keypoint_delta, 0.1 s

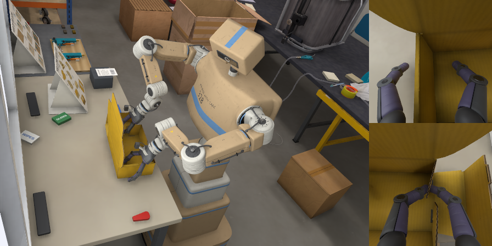R -88 1090 1204, -57 80 -20, -33 0 94, 0, tips 0 -10 145, 0 3 145. L -18 1111 979, -62 75 -24, -33 4 94, 93, tips 0 55 146, 0 -55 147. Base. Camera 1942, 13 62 77, 98 -21 0

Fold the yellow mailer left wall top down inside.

R499504503503503502503503502t500507496i500489494 L497506499507504499504505507t500500500i500500500 B500500500
